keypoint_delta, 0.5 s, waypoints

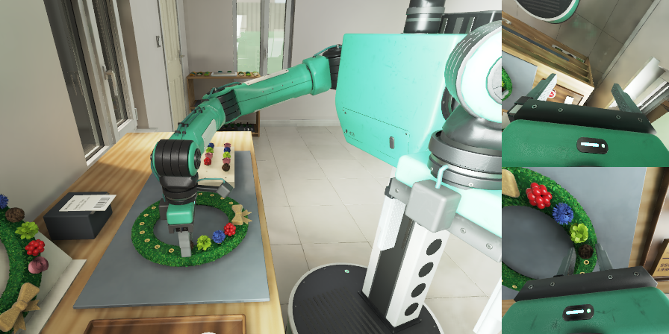R -139 426 497, 0 100 0, 12 0 -99, 39. L 193 232 225, 0 100 0, 35 0 -94, 110. Base. Camera 485, 0 43 90, 100 -1 0

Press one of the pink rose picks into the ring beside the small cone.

R496456517501500500499500500 L500500500 B500500500
